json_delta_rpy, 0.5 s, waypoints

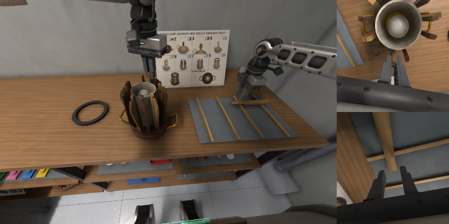R 516 -390 72, 0 0 -100, -100 3 0, 31. L 494 23 216, -1 0 -100, 46 89 0, 7. Base. Head -5 48. Camera 119 -7 427, 67 -6 -74, -9 -100 0

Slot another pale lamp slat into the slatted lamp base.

{"left": {"position": {"x": 0.0, "y": -0.6, "z": -9.3}, "grip": 0.00}, "base": {"forward": 0.1, "left": 0.0, "turn_left": 0.0}}
